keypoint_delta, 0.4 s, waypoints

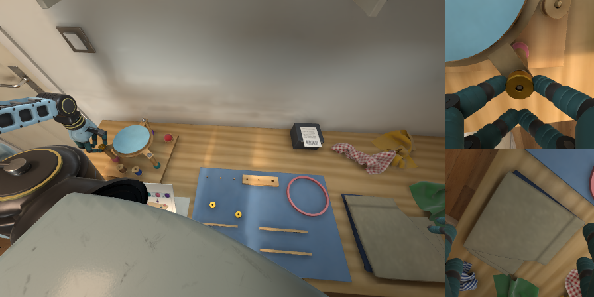R 542 429 6, 0 100 1, -52 0 85, 112, tips 19 -66 131, 19 66 131, -19 66 131, -19 -66 131. L -509 570 380, -9 100 1, -23 -1 -97, 20, tips 19 18 131, 19 -18 131, -19 -7 131, -19 4 130. Base. Head 29 57. Camera 711, 0 84 54, 100 0 0

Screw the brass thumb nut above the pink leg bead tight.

R500500500500500500500500500i500500500m500500500r500500500 L503500504496499534516499489t500491497i500514495m500513493r500487494 B500500500 E500499
